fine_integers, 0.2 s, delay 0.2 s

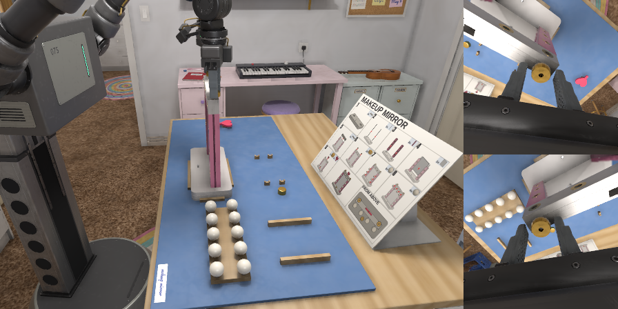R 556 -88 1136, 1 0 -100, 1 100 0, 40. L 511 117 1137, 0 0 -100, -51 86 0, 40. Base. Camera 672 -888 1386, -8 87 -48, 100 9 0
55574,-8812,113566,201,31343,47,4030,51093,11667,113709,-8296,30248,8,4030,0,0,0

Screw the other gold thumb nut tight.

55639,-8822,113551,-8305,30273,40,4030,51141,11641,113759,-16170,26932,41,4030,-9,0,4
